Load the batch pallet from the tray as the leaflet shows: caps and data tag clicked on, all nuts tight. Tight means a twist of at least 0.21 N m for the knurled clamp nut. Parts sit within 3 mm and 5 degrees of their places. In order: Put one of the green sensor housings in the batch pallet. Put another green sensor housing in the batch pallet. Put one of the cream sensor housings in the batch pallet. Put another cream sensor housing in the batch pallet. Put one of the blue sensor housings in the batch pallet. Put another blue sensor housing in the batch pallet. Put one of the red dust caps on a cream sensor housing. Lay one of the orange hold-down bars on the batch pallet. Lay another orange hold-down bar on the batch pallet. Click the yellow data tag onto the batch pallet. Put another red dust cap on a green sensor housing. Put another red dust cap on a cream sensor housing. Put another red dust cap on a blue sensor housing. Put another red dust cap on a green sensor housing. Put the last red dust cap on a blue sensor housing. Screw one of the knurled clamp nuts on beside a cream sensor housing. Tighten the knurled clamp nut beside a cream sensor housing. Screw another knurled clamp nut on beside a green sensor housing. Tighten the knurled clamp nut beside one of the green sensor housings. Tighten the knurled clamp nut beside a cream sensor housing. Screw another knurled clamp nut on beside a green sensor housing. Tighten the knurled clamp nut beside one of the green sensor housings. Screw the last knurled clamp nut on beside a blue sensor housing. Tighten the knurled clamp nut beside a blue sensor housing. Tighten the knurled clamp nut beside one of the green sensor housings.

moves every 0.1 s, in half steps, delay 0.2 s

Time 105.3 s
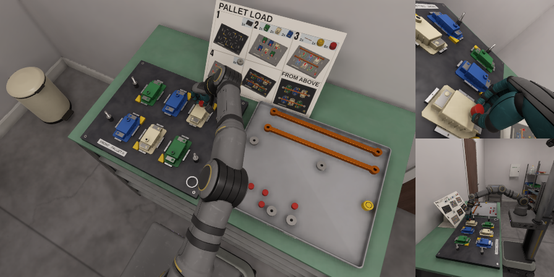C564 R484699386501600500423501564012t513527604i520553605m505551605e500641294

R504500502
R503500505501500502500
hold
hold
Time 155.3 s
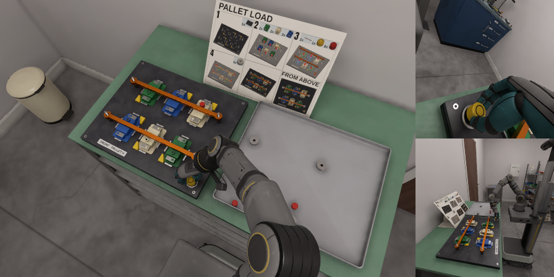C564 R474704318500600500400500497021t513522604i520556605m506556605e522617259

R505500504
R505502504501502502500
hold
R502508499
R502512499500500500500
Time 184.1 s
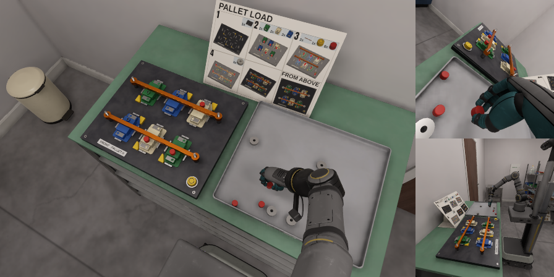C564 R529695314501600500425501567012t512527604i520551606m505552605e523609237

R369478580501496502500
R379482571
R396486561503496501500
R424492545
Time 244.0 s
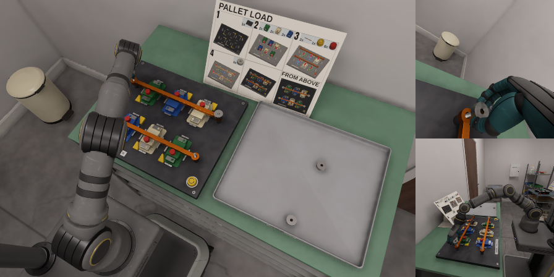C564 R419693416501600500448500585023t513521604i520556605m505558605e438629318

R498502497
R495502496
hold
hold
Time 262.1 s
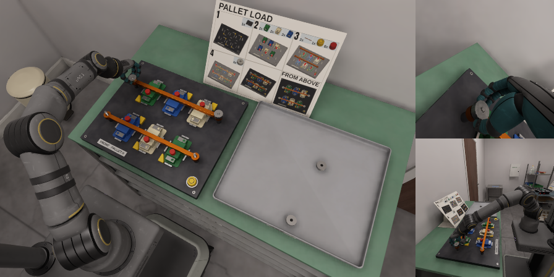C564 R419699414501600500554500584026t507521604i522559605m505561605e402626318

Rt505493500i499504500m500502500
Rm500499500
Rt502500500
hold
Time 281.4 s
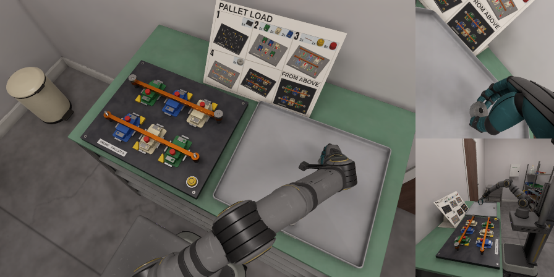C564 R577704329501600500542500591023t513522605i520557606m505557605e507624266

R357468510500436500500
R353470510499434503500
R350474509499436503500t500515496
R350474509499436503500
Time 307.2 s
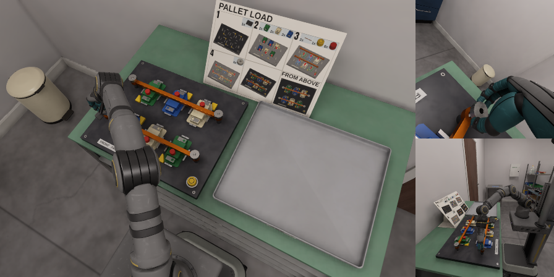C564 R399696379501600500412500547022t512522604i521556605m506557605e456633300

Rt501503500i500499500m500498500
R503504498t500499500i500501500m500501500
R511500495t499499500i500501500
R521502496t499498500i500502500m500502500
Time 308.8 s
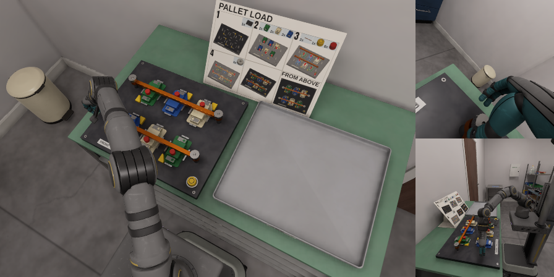C564 R394698375501600500412500547038t512512604i520564605m506563605e457630298

R539500554500500500500
R539502563t498499500
R507500560m498492499
R461502551i499492500
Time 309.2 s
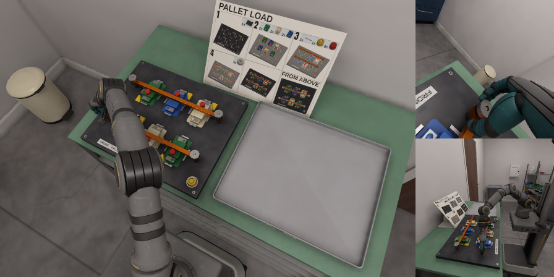C564 R402698378500600500412500547040t514516604i521569605m507569606e459633300

R440500514i499494500m500499500
R453502470i500498500m500501500
R468498445
R469496439i500501500
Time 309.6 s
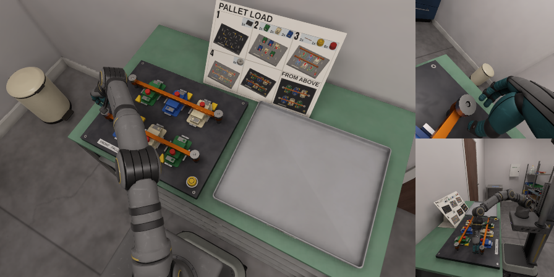C564 R397698385501600500412501547035t512515604i520563605m505562605e453640303

R501496438t508504500
R544496446t509509500
R566498485t504506500
R549500526t500501500
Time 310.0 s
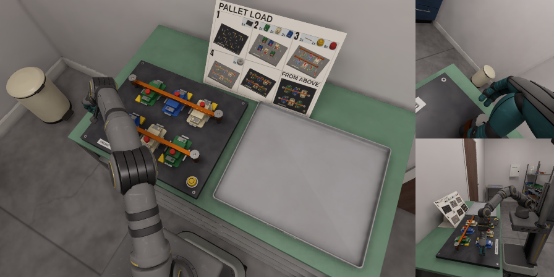C564 R395698375500600501412500547038t512513604i520563605m505564605e457630298

R539502554
R541502562m498493499
R508502561m499491499
R462502552t499500500i498491500
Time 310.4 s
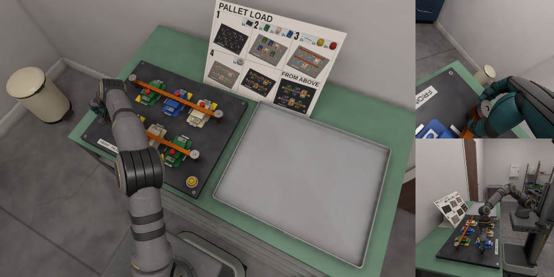C564 R402698378500600500412500547041t514515604i521569606m506569606e460633300

R440502514i499493500m500499500
R452500473i500498500m500501500
R467496448m500502500
R469496439i500501500
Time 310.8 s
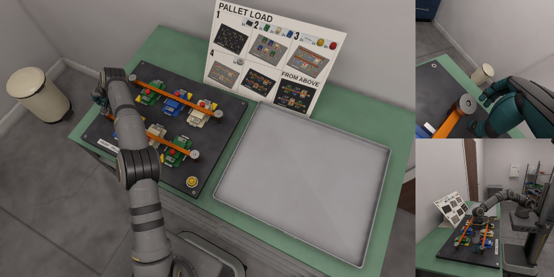C564 R397699385501600500412500547035t512515604i520563605m505562605e453640303

R499496439t508503501
R541496446t509509501i500501500
R563496484t504506500
R551498525t500502500
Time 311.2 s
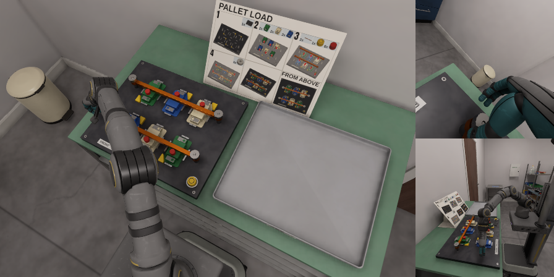C564 R395698375500600501412500547038t512512605i520563605m505564605e457630298

R537500552
R541502562m498493499
R508500561t499499500m498491499
R462500557i498491499
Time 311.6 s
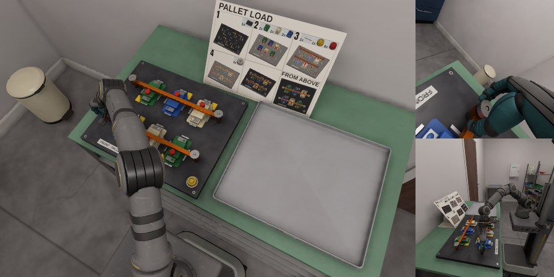C564 R402698378500600500412500547041t514516605i521569606m506569606e460633300

R445500540m500499500
Ri500498500m501501500
R492500505i500501500
hold
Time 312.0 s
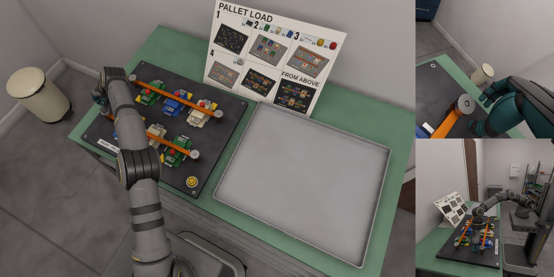C564 R397698387500600500412500547035t513515605i520563605m505562605e452645305

Rm500501500
hold
R502498499
R500498486
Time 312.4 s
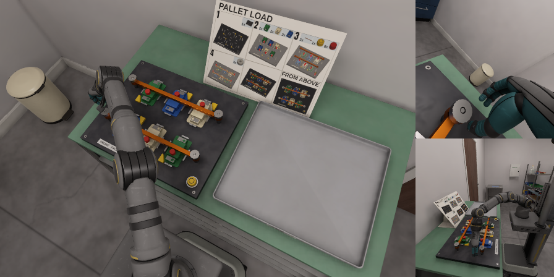C564 R397698387500600500412500548036t513515605i520564605m506564605e452645305

R497498462
R485498443
R469498439
R479498437
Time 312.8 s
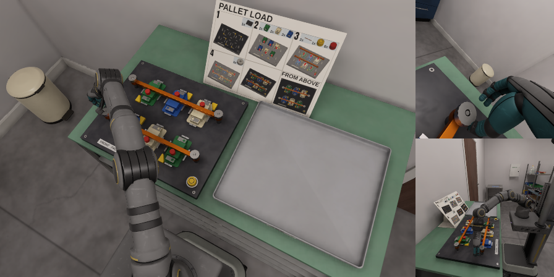C564 R397698383501600501412500548037t508514604i520564605m506564605e454638302

R522498437t509507500
R558498464t507510499
R558498506t501503500
R539498544t499500500
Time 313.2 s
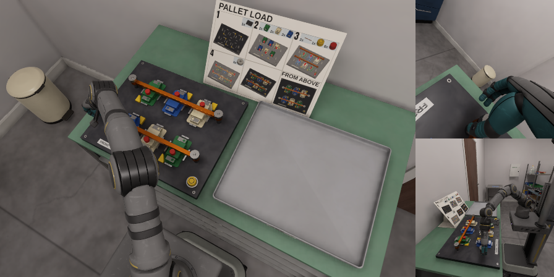C564 R398698373500600501412500548036t514515604i520564605m506564605e459629297

R543502561
R528502563m498492499
R484502562i499495500m499492499
R447500536i499490500m499497499
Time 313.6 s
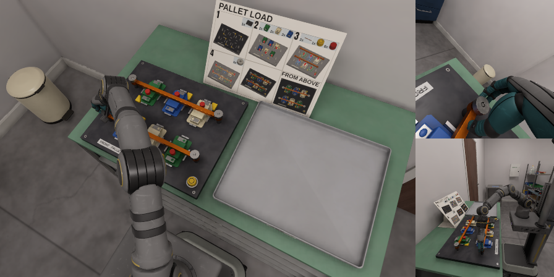C564 R404698381500600500412500547040t513515604i521572605m506565605e460634301

R444500493i500497500m500501500
R461498456
R464496440i500501500
R479498437
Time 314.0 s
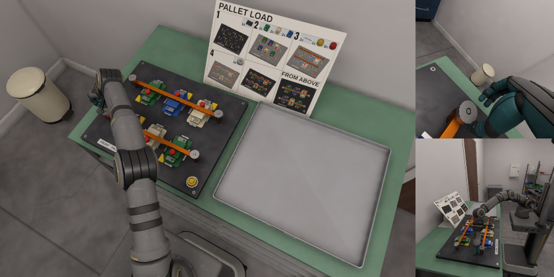C564 R397699383501600501412500548037t508514604i520563605m505563605e454639303

R522498437t509507500e529436463
R559500465t506510500
R559500508t501503500
R543500542t499500500
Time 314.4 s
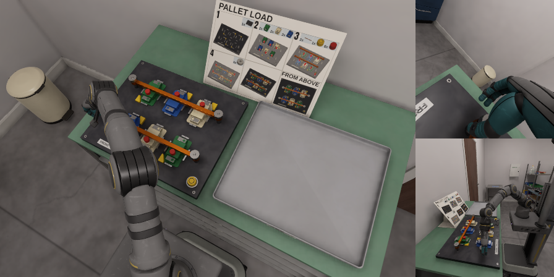C564 R398699373500600501412500548036t514515604i520564605m505564605e458629297

R544502559m499496499
R528500560m498492499
R483500560i499494500m499491499
R446498534i498490500m500497500
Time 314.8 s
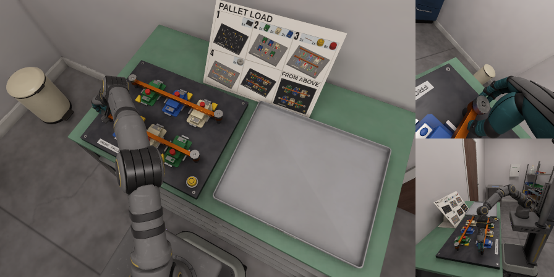C564 R404699381500600500412500547041t513515604i521572606m505565605e459634301

R445500492i499496500m500501500
R461498456i500499500
R465498441i500501500
R479498437
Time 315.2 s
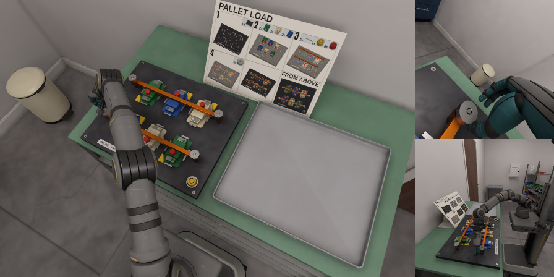C564 R397699383501600501412500548036t508514604i520562606m505563605e454638302

R522498437t508507501
R558498464t506509500
R560498505t501503500
R542500540t499500500
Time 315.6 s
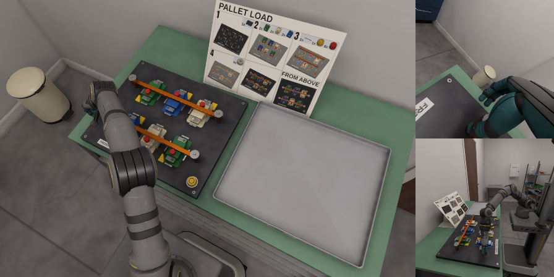C564 R398699373500600501412500548036t514515605i520563606m505564605e458629297

R544500559
R528500563m498492499
R483500563m499490499
R447500536i498489499m500496500
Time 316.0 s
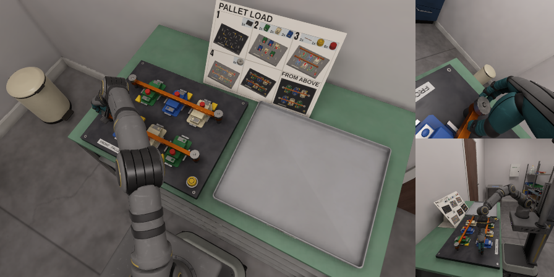C564 R404699380500600500412500547041t513515605i521572606m505566605e459634301

R443500491i500496500m501500500
R462498458i500499500m500502500
R464496442i500501500
R480498439t506502500i500501500
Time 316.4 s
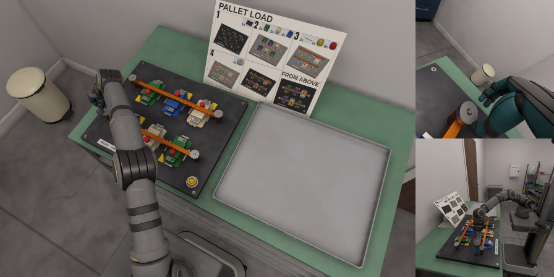C564 R397699383501600501412500548037t507513604i520563605m506563605e454638302

R522498437t510507500
R558500461t508511500
R560500505t502503500
R543500542t499500500
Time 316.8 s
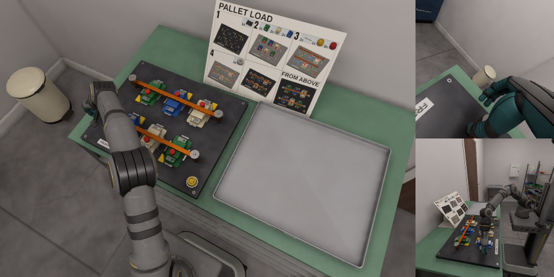C564 R398699373500600501412500548035t514515604i520563605m505564605e458629297

R543502561
R528500563m498492499
R484498564t499499500m499491499
R450498552i498490499m500496499
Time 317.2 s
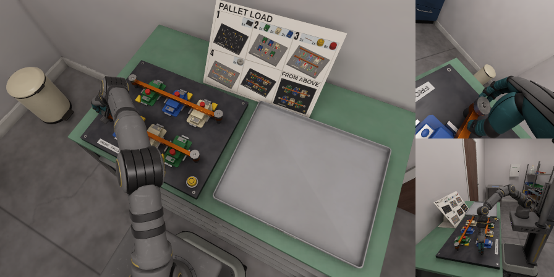C564 R403699380500600500412500547040t513516604i522572606m505565605e459634301

R450500529m500501500
Ri500499500
Ri500501500
hold
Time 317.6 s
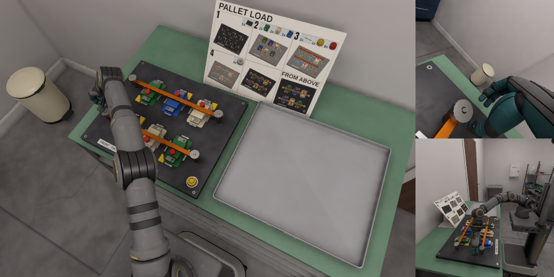C564 R397699387501600500412500547035t513515604i520562605m505563605e451645305

hold
hold
R498498475
R493498452
R478498438
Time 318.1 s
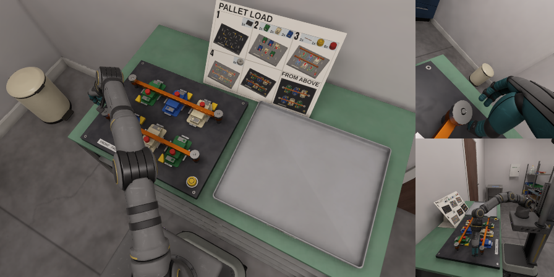C564 R397699386500600500412500548036t513515604i520564605m505564605e452644304

R468500438
R498498437t509502500
R539498442t513509501
R563498484
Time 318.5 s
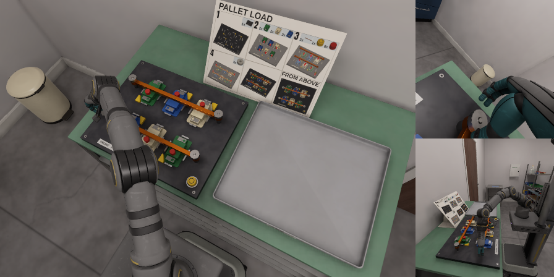C564 R393699377500600501412500547042t509509604i520564605m505564605e454633300

R548500524t501502500
R537500552t498500500
R541502562t498499500m498495499
R507502560m498492499
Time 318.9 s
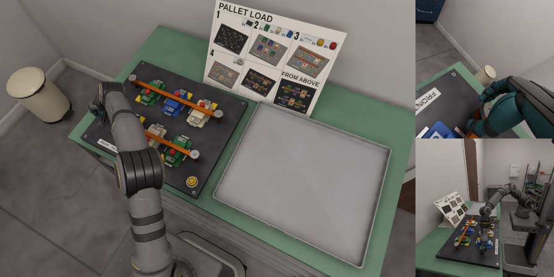C564 R401699377500600501412500547039t514516604i520564605m507570606e459632299

R464502556i497493500m499493499
R444500516i498493500m500498500
R455500474i500498500m501501500
R467496448
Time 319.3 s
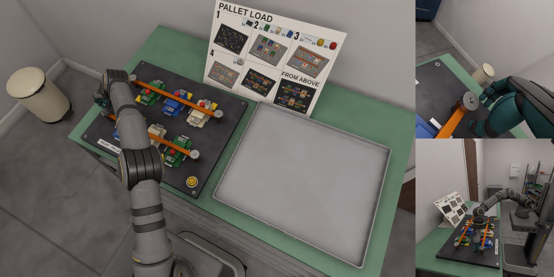C564 R398699385500600500412500547035t513515604i520563605m505562605e453642304

R467496440i500501500
R497498436t509503500i500501500
R540498444t510509500
R562498482t504506500
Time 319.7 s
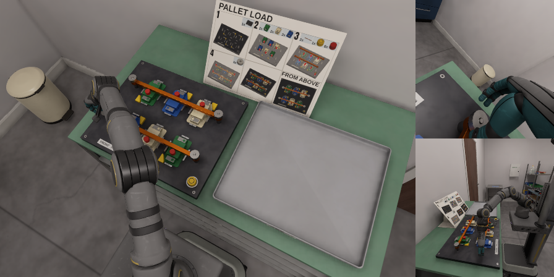C564 R393699376500600501412500547040t511511604i520563605m506563605e455633300

R549498526t500501500
R537500552
R541500562
R507500560m498492499
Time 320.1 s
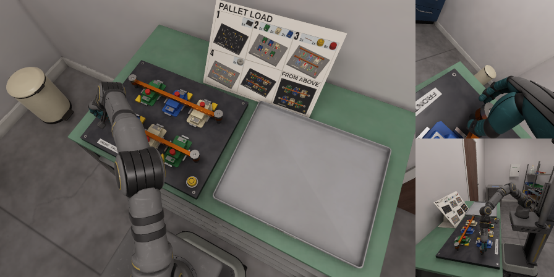C564 R401699376500600501412500547039t514515604i520564605m507570606e459632299

R464498556t499500500i498493500m498493499
R442500517i499492500m499498500
R459500476i500498500m500501500
R498500456
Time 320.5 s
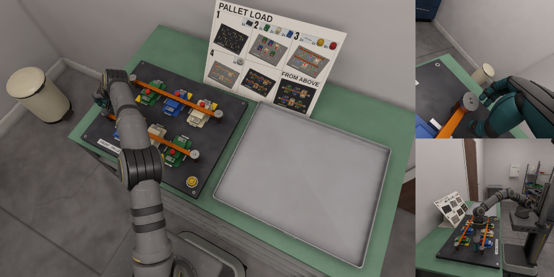C564 R398699385500600500412500547035t513515604i520563605m505562605e453642304

R518500461t503500500i500497500m501497500
R516500476i500495500m500495500
R511500491i500495500
Ri500494500m500495500
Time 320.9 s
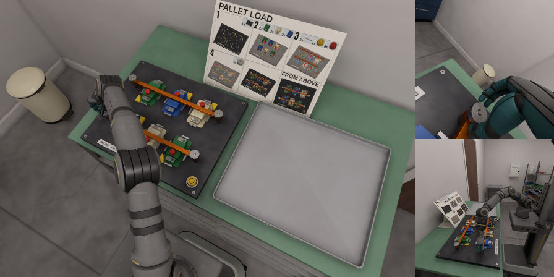C564 R398699379500600501412500548034t512514604i520560605m505560605e457635301

Ri500495500m500495500
Rt500501500i500499500m500499500
Rt501510499i499496498m500496498
Rt502522495i498490496m500491496
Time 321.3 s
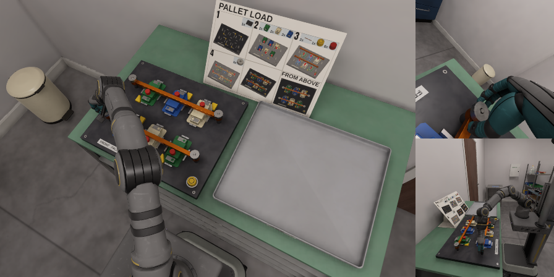C564 R399699379500600501412500548030t512514604i520556606m505557606e457634301

Rt503532489i498484494m499485493
Rt503530488i498483494m499485493
R504498500500504500500t503531488i497481494m499483493
R503498501500524500500m500483493
R503498501500548500500t503530487i497481493
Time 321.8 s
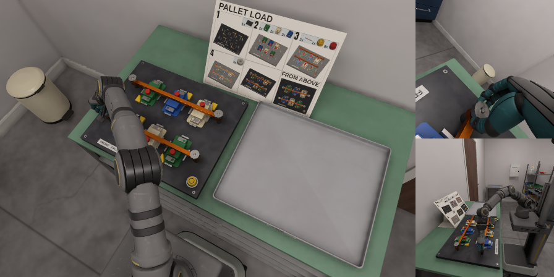C564 R399699379500600500412500548021t513522603i521555605m504556604e457634300

R503500501500568500500t504530487
R504500500500574500500t505528489i497483494m501485494
R503500498500576500500t505526490i497485494
R504502500500576500500t506524491i497486495m500486494
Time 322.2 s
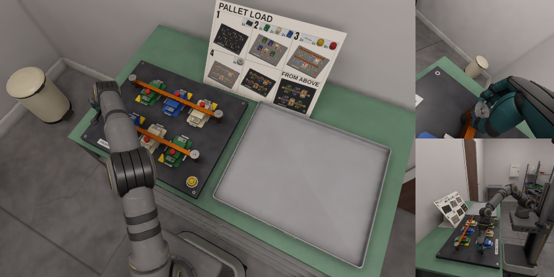C564 R399699379500600500428500570020t510522604i521554605m504556605e452628295

R503502498499576498500t506523492m499486494
R503500498501574497500t507521493i496487496m499487495
R503500498501574497500t507520493i496488496
R503500498502572499500t507520494m500488495
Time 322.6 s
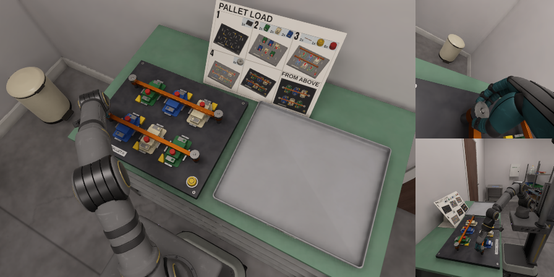C564 R399699379500600499466501594021t510522604i522554605m505556605e438625287

R503500498502552499500t506519494
hold
hold
hold
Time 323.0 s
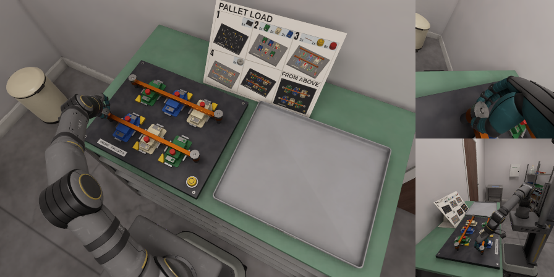C564 R399699378500600500502500600022t511521604i520555606m506556605e428628283

hold
Rt503511498i499493498m499494498
Rt500499500i500499500m500499500
Ri500501500m500501500
Rt500499500i499502500m500501500
Rt500498500i499502500m500502500
Rt500497500i499502500m500502500
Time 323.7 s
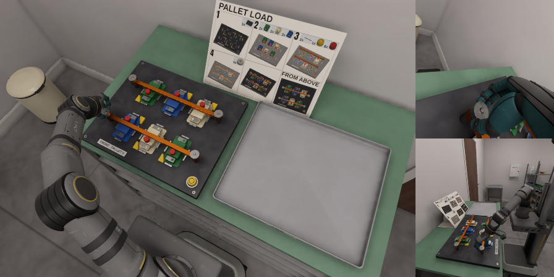C564 R399699378500600501504499600025t511519604i521557606m506558606e427628283

Rt501494500i500508499m500508499
Ri500508499m500506499
Rt501497501i500505500m500504500
Rt501499500i500501500
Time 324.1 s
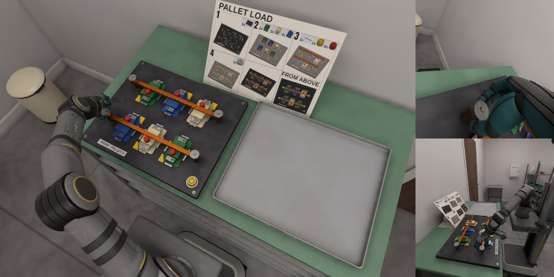C564 R399699378501600500504500600035t511515604i520563605m506563605e427628283

Ri500499500
Rt501501500
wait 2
R503502501498462501500
R503502498497424499500
R507500500498394501500
